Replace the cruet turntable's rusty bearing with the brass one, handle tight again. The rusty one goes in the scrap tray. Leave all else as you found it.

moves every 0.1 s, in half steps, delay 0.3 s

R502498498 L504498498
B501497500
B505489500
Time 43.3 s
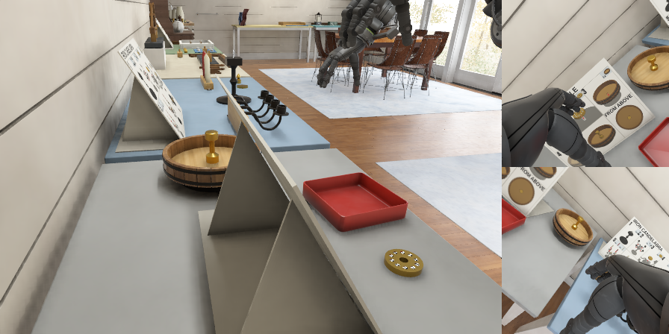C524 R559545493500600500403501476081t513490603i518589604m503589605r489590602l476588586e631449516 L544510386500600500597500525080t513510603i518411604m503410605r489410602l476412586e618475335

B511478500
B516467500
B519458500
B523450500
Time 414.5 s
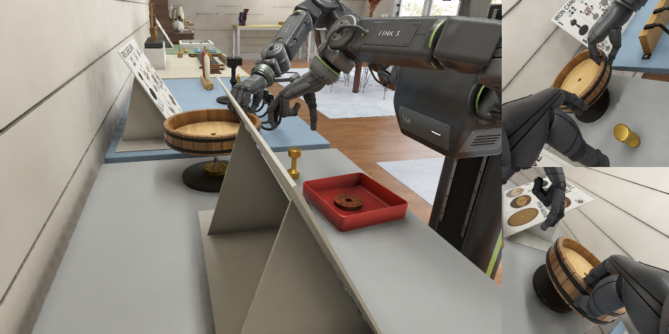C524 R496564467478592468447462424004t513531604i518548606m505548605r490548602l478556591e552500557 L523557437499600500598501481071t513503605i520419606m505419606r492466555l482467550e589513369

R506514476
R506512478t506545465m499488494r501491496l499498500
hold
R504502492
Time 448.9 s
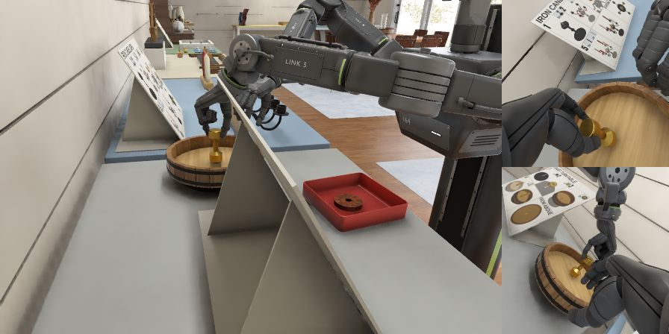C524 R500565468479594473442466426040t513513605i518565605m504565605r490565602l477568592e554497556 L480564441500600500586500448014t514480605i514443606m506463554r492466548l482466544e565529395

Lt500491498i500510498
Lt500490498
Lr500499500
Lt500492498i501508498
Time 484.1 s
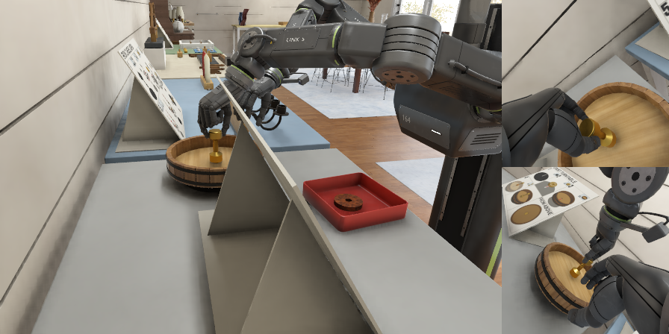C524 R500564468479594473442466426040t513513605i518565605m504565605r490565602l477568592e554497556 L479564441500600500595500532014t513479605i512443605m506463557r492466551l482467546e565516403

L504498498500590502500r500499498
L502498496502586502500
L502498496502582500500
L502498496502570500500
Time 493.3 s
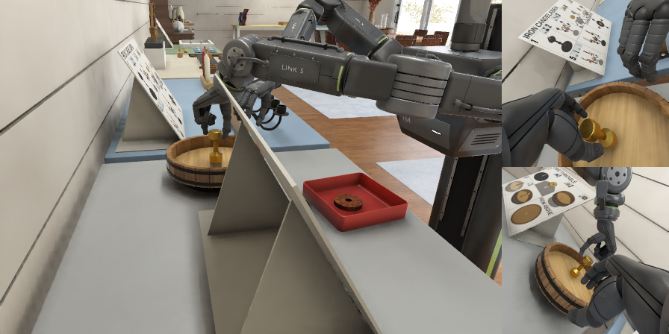C524 R500564468479594473442466426040t513513605i518565605m504565605r490565602l477568592e554497556 L480564441499600500583501445029t513489605i512432606m505463562r492467555l482468550e565527395

L502498500502412500500
L502498500500410500500e494458548
L500498500500412502500
L502496500500418502500
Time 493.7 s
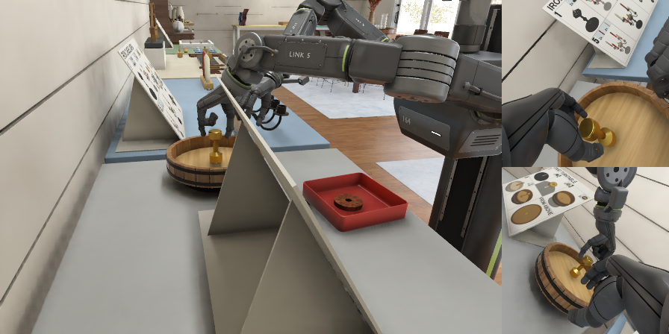C524 R500564468479594473442466426040t513513605i518565605m504565605r490565602l477568592e554497556 L480564441500600501599500486029t513489605i512432606m505463562r492467556l482468550e566520396

L502498500500430502500
L504498498498442500500
L504498500498462500500
hold
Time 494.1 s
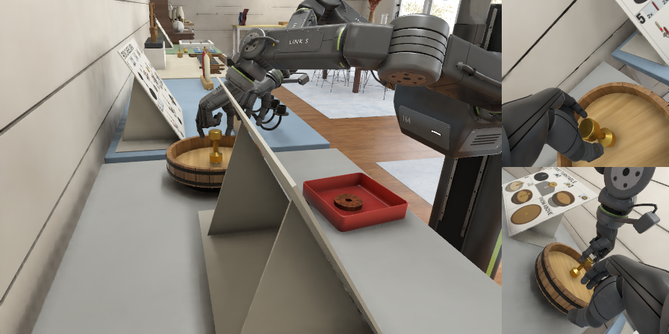C524 R500564468479594473442466426040t513513605i518565605m504565605r490565602l477568592e554497556 L479564441499600501595501532029t513489605i512432606m505463562r492467556l482468550e565515405

L502498500500492500500
hold
hold
hold
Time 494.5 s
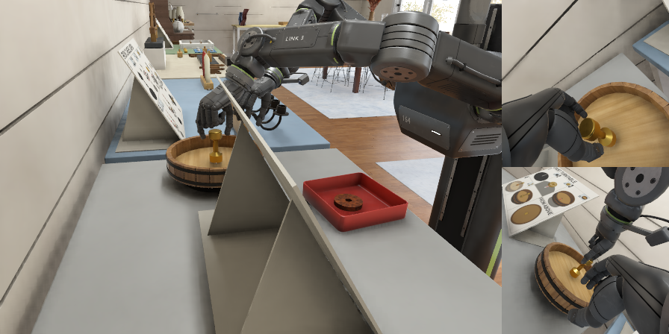C524 R500564468479594473442466426040t513513605i518565605m504565605r490565602l477568592e554497556 L480564441499600500588501547029t513489605i512432606m505463562r492467556l482468550e564515409

Lt500495500i500505500
hold
Lt500495500i500506500
Lt500496500i500507500
Lt500496500i500507500
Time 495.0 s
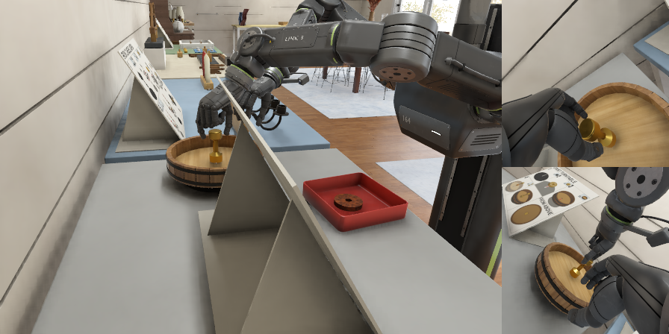C524 R500564468479594473442466426040t513513605i518565605m504565605r490565602l477568592e554497556 L479564441499600500588501547024t513486605i512435606m505463562r492467556l482468550e564515409

Lt500496500i501507500
Lt500496500i500503499
Lt500498500i500502499
Lt500494499i501510498r500500499
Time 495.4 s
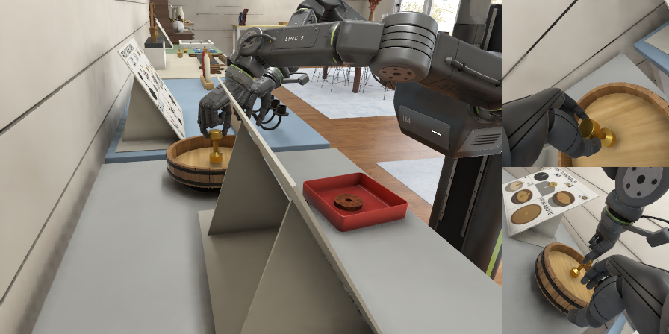C524 R500564468479594473442466426040t513513605i518565605m504565605r490565602l477568592e554497556 L479564441499600500588501547016t513481605i512441606m505463562r492467556l482468550e564515409

Lt500488497i502517496m500500497r500500498l500499498
Lt501482495i503522493r500500497l501500498
Ll501499498
L504498498500506500500m500500497r500500498l501499498
L504498498500520500500r500500498l500500498
L504498498500538500500m500500497r500500498l500500498e508500472
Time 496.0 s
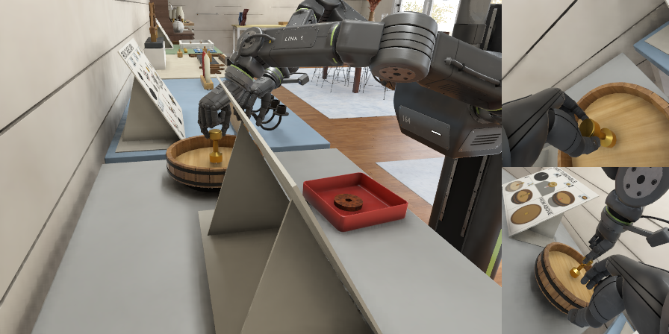C524 R500565468479594473442466426040t513513605i518565605m504565605r490565602l477568592e554497556 L479564441499600500588501547014t513480604i512443606m505463560r492467553l482467548e564515409

L504498498500554500500
L504498498500568500500m500500498r500500498l500500498
L504498498500580500500
L504498500500586502500m500500498r500499498l500499498
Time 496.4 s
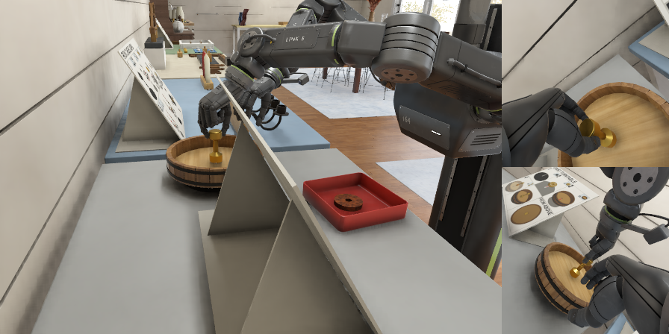C524 R500565468479594473442466426040t513513605i518565605m504565605r490565602l477568592e554497556 L479564441499600500593500536014t513480605i512443606m505463557r492467551l482467546e565515405

L504498498500590502500
L502498498502588502500e498546470
L502498496502584502500m500499498r500499499l500499499
L502498496502576502500
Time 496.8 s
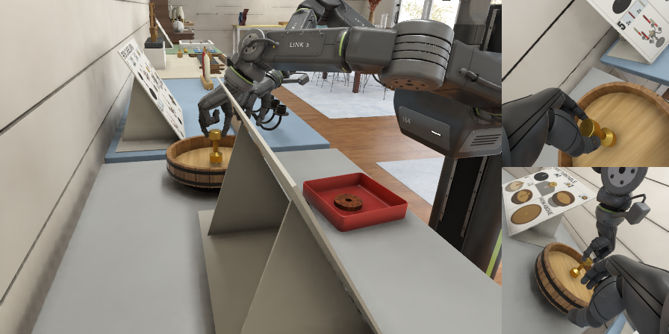C524 R500564468479594473442466426040t513513605i518565605m504565605r490565602l477568592e554497556 L480564441500600500600500492014t513479604i512443606m506463554r492466549l482466543e566519397

L502498496502566502500
L502498498500550500500
Lt499483495r500499499
L504498498500514500500
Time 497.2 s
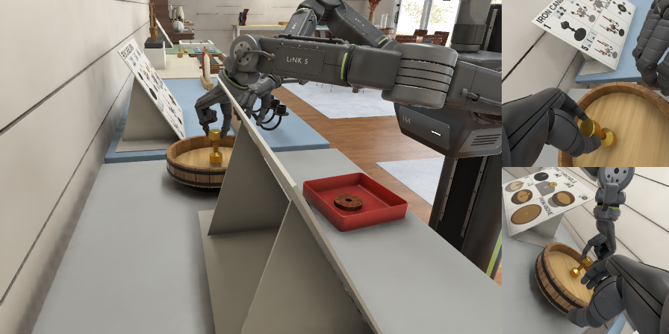C524 R500564468479594473442466426040t513513605i518565605m504565605r490565602l477568592e554497556 L480564441499600500583501445014t514480605i512443605m506462552r492465548l482465542e565526395

hold
hold
hold
Lt498486496i503516495
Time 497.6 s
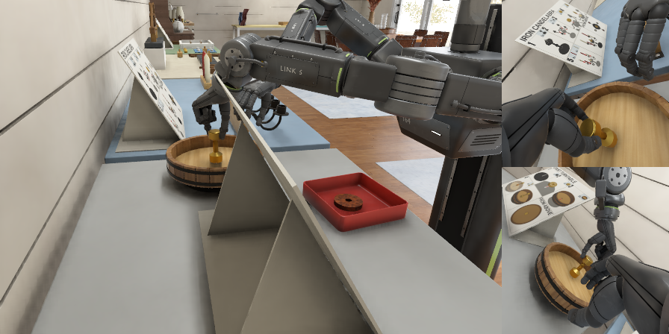C524 R500564468479594473442466426040t513513605i518565605m504565605r490565602l477568592e554497556 L480564441500600500576501435014t514480605i512443605m506462552r492464547l482465542e564528396

Lt499495499i501506499
Lt500501500i500499500
Lt500501500i500499500
Lt500502500i500499500
Lt500502500i500499500
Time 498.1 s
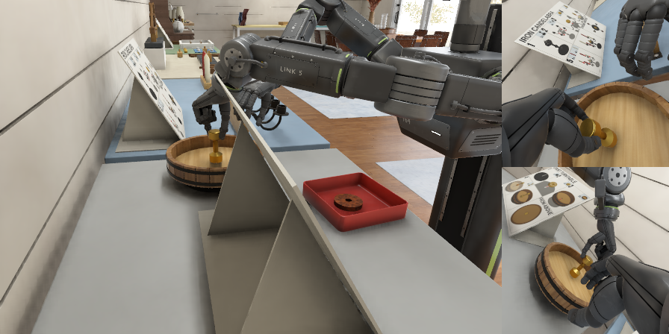C524 R500564468479594473442466426040t513513605i518565605m504565605r490565602l477568592e554497556 L480564441500600501576501435016t514481605i512442606m506462552r492464547l482465542e564528396

Lt500505500i500495500m500500501r500500501l500500501
Lt499508500i500490499m500501505r500500503l501502502
Lt498506500i500493499r500501503l500502504
Lt499503500m500500505r500502505l500501503
Lm500500505r500501504l500501505
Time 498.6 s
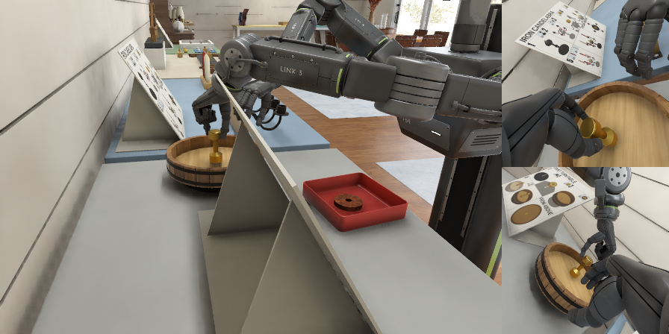C524 R500564468479594473442466426040t513513605i518565605m504565605r490565602l477568592e554497556 L480564441500600501576501434026t514487605i512434605m506463555r492464549l482466544e564528396

hold
L502500498500498500500m500501503r500500502
L502500498500486500500
L502500498500472500500r500500502l500500501
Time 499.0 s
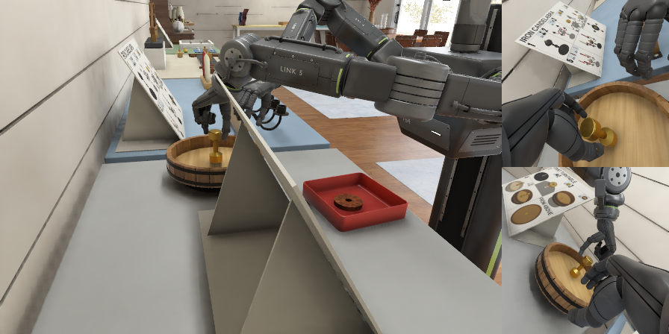C524 R500564468479594473442466426040t513513605i518565605m504565605r490565602l477568592e554497556 L480564441500600501576501434029t513489605i512432605m506463561r492466553l482467549e564528396

L504500500500454500500
L504498500500438500500e510462496
L504500500500426500500
L502498500500418502500
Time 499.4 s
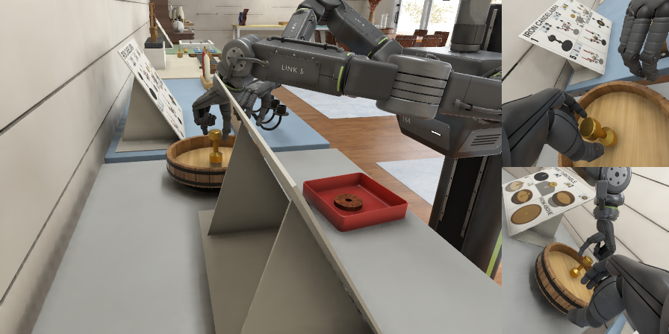C524 R500564468479594473442466426040t513513605i518565605m504565605r490565602l477568592e554497556 L480564441500600500583500445028t513489605i512432605m506464562r492466555l482468550e565527395

L502498500500412502500
L502498500502410502500e496458548
L502496500502412502500
L502496500500418502500
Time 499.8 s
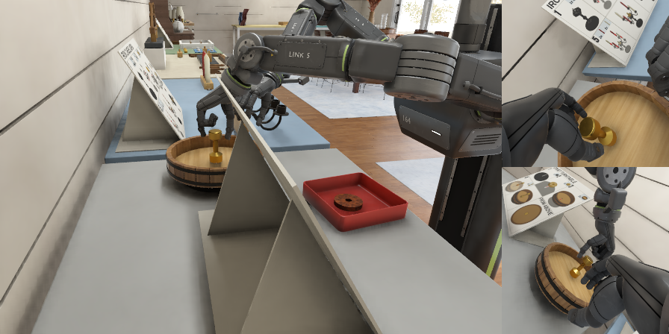C524 R500564468479594473442466426040t513513605i518565605m504565605r490565602l477568592e554497556 L480565441500600500599500486028t513489605i512432605m506464562r492466555l482468550e566519396

L502496500500430500500
L500496500498442500500
L502498500500462500500
hold
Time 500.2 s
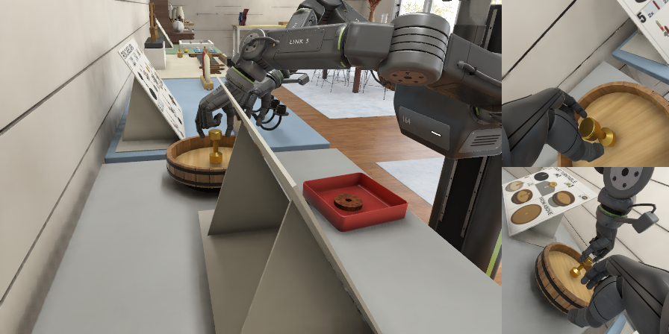C524 R500564468479594473442466426040t513513605i518565605m504565605r490565602l477568592e554497556 L479564441499600501593500536028t513489605i512432605m506464562r492466555l482468550e565515405

L504498500
hold
hold
hold
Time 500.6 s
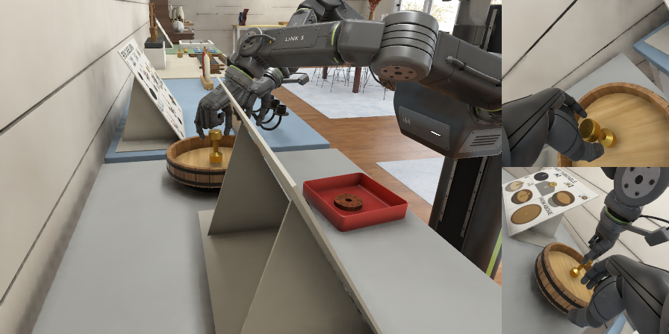C524 R500564468479594473442466426040t513513605i518565605m504565605r490565602l477568592e554497556 L479564441499600501588501547028t513489605i512432605m506464562r492466555l482468550e564514409

Lt499495500i500505501
hold
Lt500495500i501505500
Lt500495500i500507500
Lt500496500i500506500
Lt500496500i500506500
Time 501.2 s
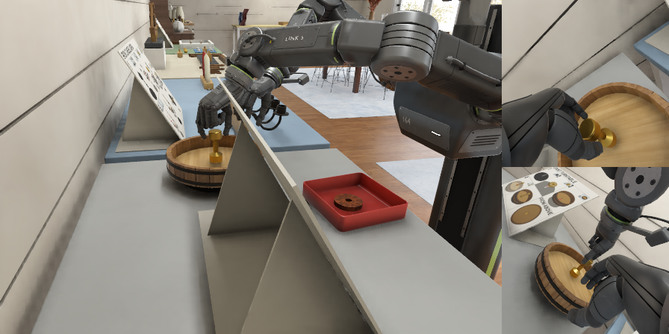C524 R500564468479594473442466426040t513513605i518565605m504565605r490565602l477568592e554497556 L479564441499600501588501547022t512485605i512437606m506464562r492466555l482468550e564514409

Lt500495500i500505500
Lt500496499i500506499
Lt501490497i502512496m500500498r500500498l500499498
Lt501483495i503519494m500500497l501500498
L502498500500506500500t501482495i503519494r500500497l501500498
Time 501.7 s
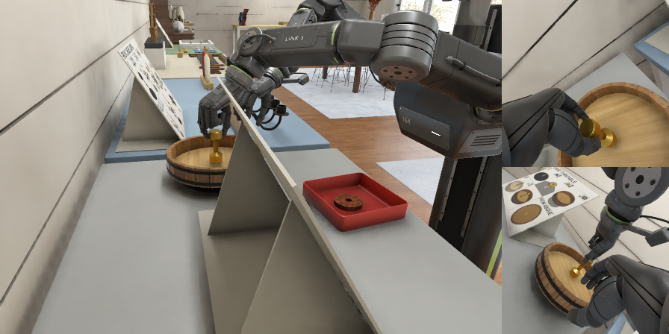C524 R500564468479594473442466426040t513513605i518565605m504565605r490565602l477568592e554497556 L479564441499600501588500547015t513481605i512443606m506464561r492466555l482467550e564514409

L504498500500520500500t501482495m500500497l501500498
L504498498500536500500r500500498e506500472
L504498498500554500500m500500497r500500498l500500498
L504498498500568500500r500500498l500500498
L504498500500580502500
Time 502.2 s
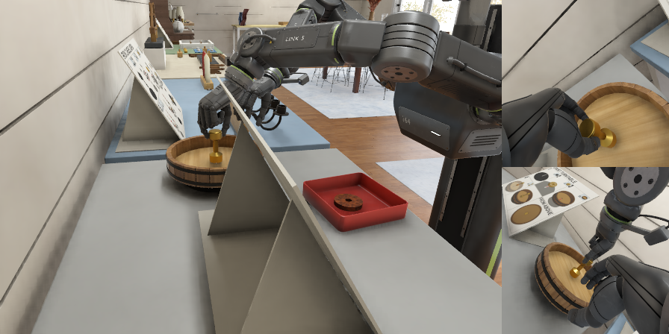C524 R500564468479594473442466426040t513513605i518565605m504565605r490565602l477568592e554497556 L479564441499600500593500536014t513480604i513443605m506464557r492466552l483467547e565514407

L504498500500586502500m500500498r500500498l500500498
L502498500500590502500
L502498500500590502500e496546472
L502498498502584500500i503519494m500499499r499499498l500499499
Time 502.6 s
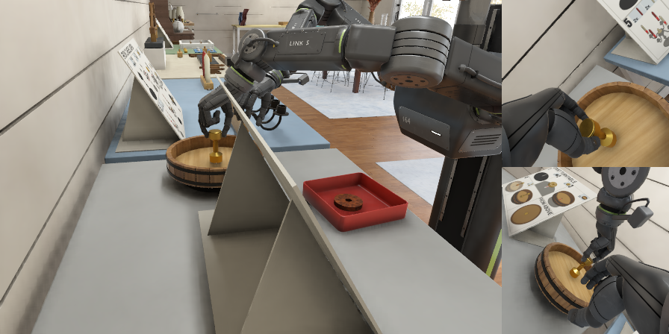C524 R500564468479594473442466426040t513513605i518565605m504565605r490565602l477568592e554497556 L480564441500600500600500492014t513480604i512443605m506464555r492466550l482467544e566517399

L502498498502576500500
L502498498502564502500
L502498498502548502500
L502498498500530502500
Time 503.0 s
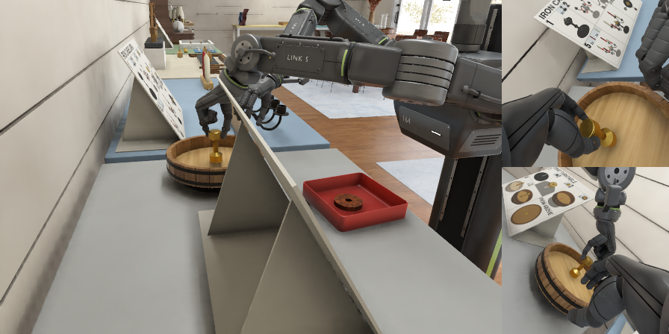C524 R500564468479594473442466426040t513513605i518565605m504565605r490565602l477568592e554497556 L480564441500600500588500453014t513480604i512443605m506463554r491465548l482466543e566524395

hold
hold
hold
hold
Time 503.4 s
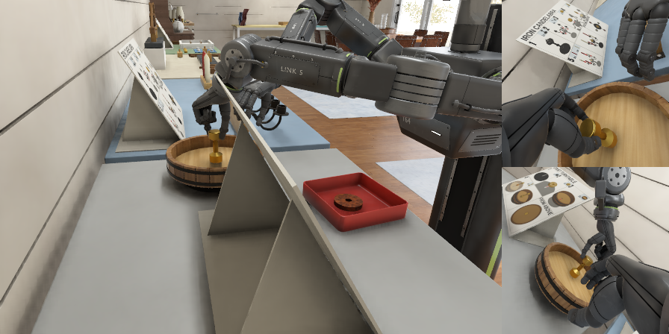C524 R500564468479594473442466426040t513513605i518565605m504565605r490565602l477568592e554497556 L480564441499600501576501435014t514480604i512444605m506463554r491465548l482466543e564528396

Lt498486496i502515495m500500499r500499499l500499500
Lt499495499i501506499
Lt500501500i500499500m500500501r500501500l500501500
Lt500501500m500500501r500501500l500501500
Lt500501500i500498500
Lt500502500i500498500
Lt499505500i500494500m500500501r500500501l501500501
Lt499508500i500491500m500501504r500502502l501501502
Lt499505500m500501506r500501505l501501504
Lt499502500m500500506r500500503
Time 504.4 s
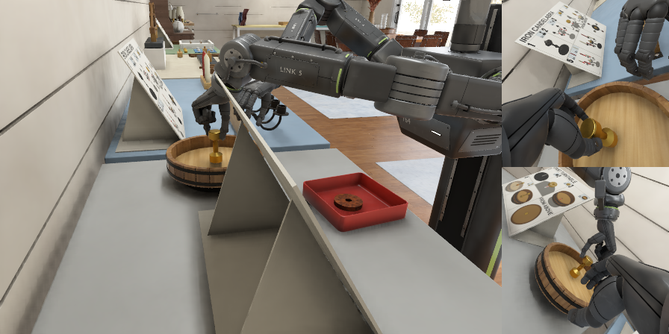C524 R500564468479594473442466426040t513513605i518565605m504565605r490565602l477568592e554497556 L479564441499600501575501434019t514484604i512440606m506463554r491466547l481466543e564528396

Li500499500r500500503
Lm500500503r500499503l500500503
hold
Lr500500502
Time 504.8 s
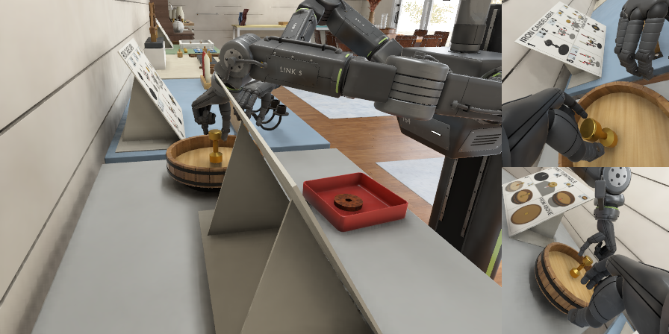C524 R500564468479594473442466426040t513513605i518565605m504565605r490565602l477568592e554497556 L479564441499600501575501434029t513489605i512432606m506463560r492467552l482467547e564528396

L504498500500498500500l500500501
L504498500500486500500r500500501
L504498500500472500500
L504498500500454500500
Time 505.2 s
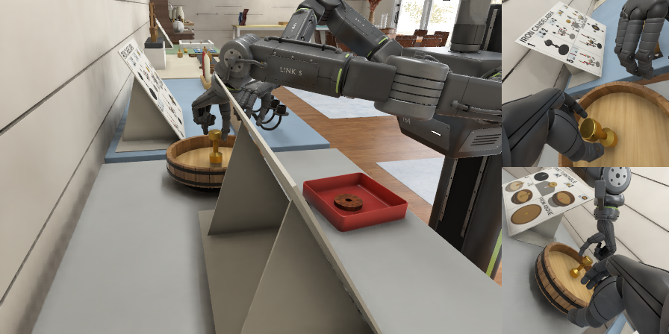C524 R500564468479594473442466426040t513513605i518565605m504565605r490565602l477568592e554497556 L479564441499600501576501435028t513489605i512432606m506464562r492466555l482467550e564528396

L504498498500438500500e510462498
L502498500500426500500
L502498500502416500500
L502498500502412500500
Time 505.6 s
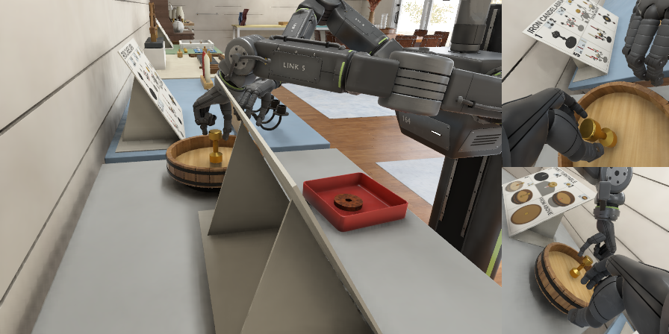C524 R500564468479594473442466426040t513513605i518565605m504565605r490565602l477568592e554497556 L480564441500600500588500453028t513489605i512432606m506464562r492466555l482467550e566525395

L502498500500410502500e496456546
L504498500500414502500
L504498500500418502500
L504498500500430500500
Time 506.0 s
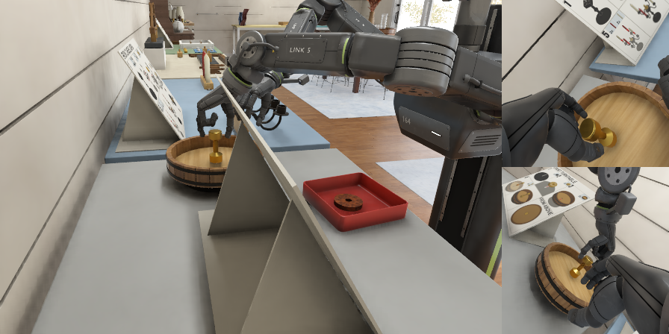C524 R500564468479594473442466426040t513513605i518565605m504565605r490565602l477568592e554497556 L479564441500600501600500505028t513489605i512432606m506464562r492466555l482467550e566517399

L502498500500442500500
L502498500498462500500
hold
L504498498
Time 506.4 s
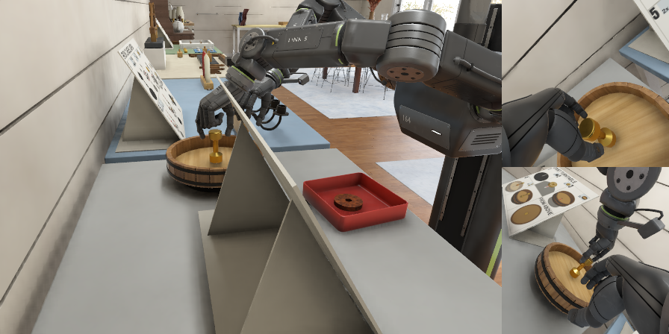C524 R500564468479594473442466426040t513513605i518565605m504565605r490565602l477568592e554497556 L480564441499600501592500539028t513489605i512432606m506464562r492466555l482467550e565514407

hold
hold
hold
hold
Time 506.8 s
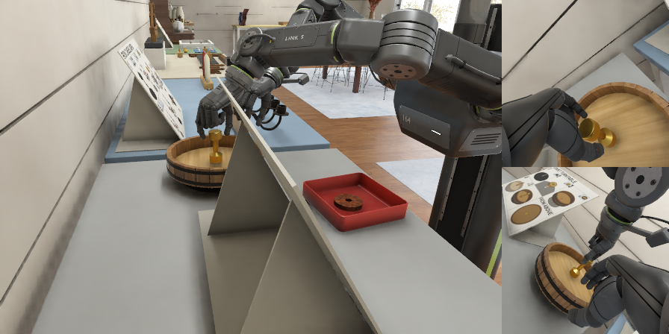C524 R500564468479594473442466426040t513513605i518565605m504565605r490565602l477568592e554497556 L480564441499600500588501547028t513489605i512432606m506464562r492466555l482467550e564514409

Lt499498500i500502500
Lt499495500i500505500
Lt500495500i501505500
Lt500495500i500506500
Lt500496500i500506500
Lt500496500i500506500
Lt500496500i500507500
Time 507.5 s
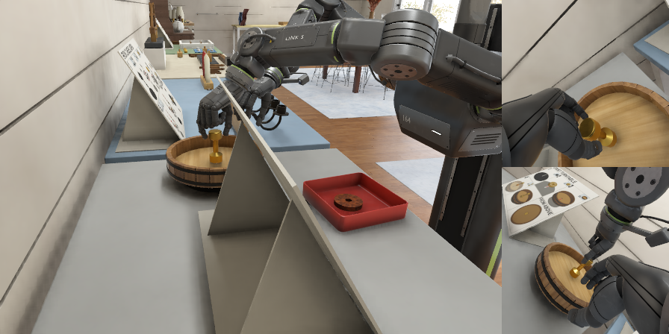C524 R500564468479594473442466426040t513513605i518565605m504565605r490565602l477568592e554497556 L480564441499600500588501547021t513484605i513438606m506464562r492466555l482467550e564514409

Lt500496500i500502500
Lt500498500i500505499
L504500500500512500500t501491498i502512497m500500499r500500499l500500499
L502500500500528500500t501485496i503518494m500500497r500500497l500500498e506500482
L502500500500546500500t501482495i503521493l501500498
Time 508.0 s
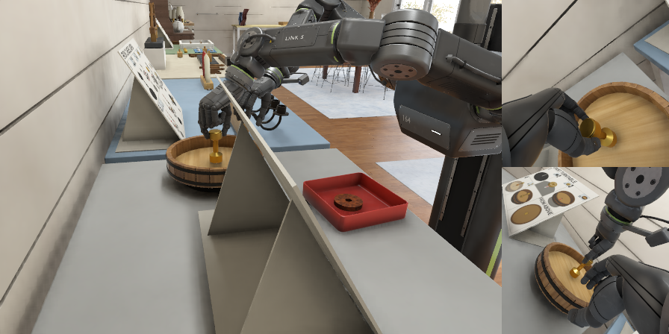C524 R500564468479594473442466426040t513513605i518565605m504565605r490565602l477568592e554497556 L479564441499600500588501547016t513481605i512441606m506464562r492466555l482467550e564514409

L502500500502562500500t501482495i503521493m500500497r500500498l501499498
L504500500502574500500m500500497r500500498l501499498
L504500500502584500500r500500498l500500498
L504500500500588502500m500500497r500500498l500500498e504538452
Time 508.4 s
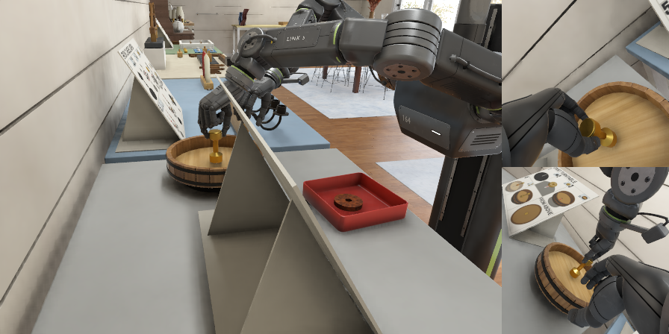C524 R500564468479594473442466426040t513513605i518565605m504565605r490565602l477568592e554497556 L479564441499600500595501532013t513480604i512443605m506464560r492466553l483467548e565514405

L502500500500590502500
L502500500500586502500m500500497r500500498l500500498
L502500498502580502500
L502500498502570502500
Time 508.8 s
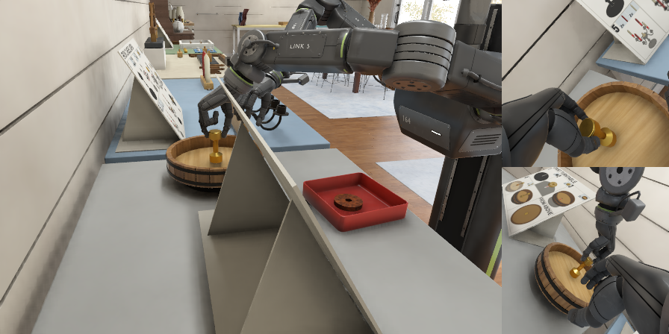C524 R500564467479594473442466426040t513513605i518565605m504565605r490565602l477568592e554497556 L480564441500600500599500486013t513479604i512443605m506463556r492466550l483467545e566519396

L502498498502558500500m500499499r500499498l500499499
L504498500500538500500
hold
L504498500
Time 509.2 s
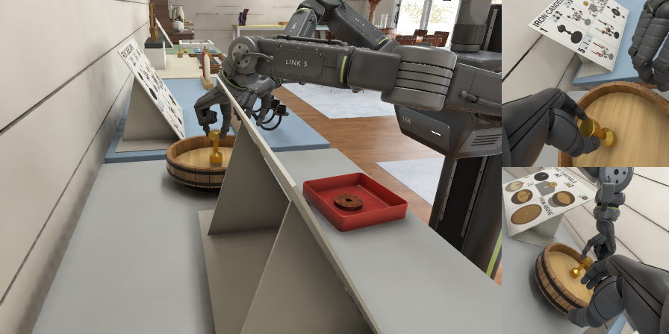C524 R500564468479594473442466426040t513513605i518565605m504565605r490565602l477568592e554497556 L480564441499600501583501445014t513480605i512443605m506463554r492466549l482467544e565527395

hold
hold
hold
hold
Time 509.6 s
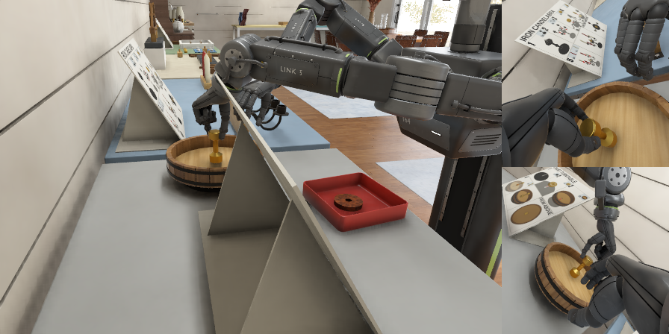C524 R500564468479594473442466426040t513513605i518565605m504565605r490565602l477568592e554497556 L480564441500600501576501435014t513480605i512443605m506463553r492465547l482466543e564528396

hold
Lt499481495r500499499l500499500
hold
L504498498
hold
L504498498
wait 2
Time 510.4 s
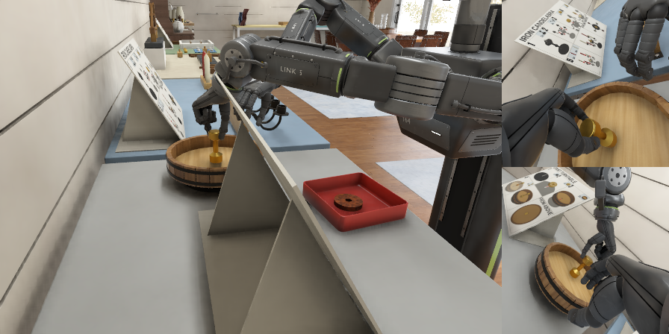C524 R500564468479594473442466426040t513513605i518565605m504565605r490565602l477568592e554497556 L480564441500600501576501435014t512480605i512443605m506463553r492464547l482465543e564528396

Lt500490497i502511497
Lt500499500i500501500
Lt500501500i500499500
Lt500502500i500499500
Lt500502500i500499500
Lt500503500i500498500
Lt500507500i500492500m500501503r500501502l500501502
Lt500507500i501492500m500501506r500501505l500501503
Lt500505500m499501506r500501504l501502503
Lt500502500m499500505l501501504
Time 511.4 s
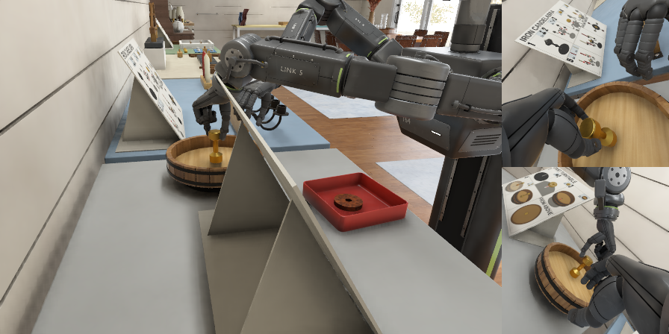C524 R500564468479594473442466426040t513513605i518565605m504565605r490565602l477568592e554497556 L480564441500600501576501435024t513486605i512436606m506463555r492465548l482466544e564528396

Lm500500503r500500502
Lm500500502l500500503
Lr500500502
L502500500
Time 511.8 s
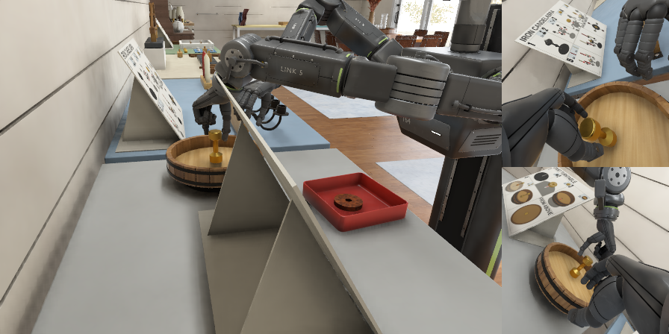C524 R500564468479594473442466426040t513513605i518565605m504565605r490565602l477568592e554497556 L480564441500600501576501435029t512489605i513432606m505464561r492466552l482467548e564528396

L502500500500494500500r500500502
L502500500500482500500e504486498
L504498500500464500500
L504498500500446500500r500501501
L502498500500432500500
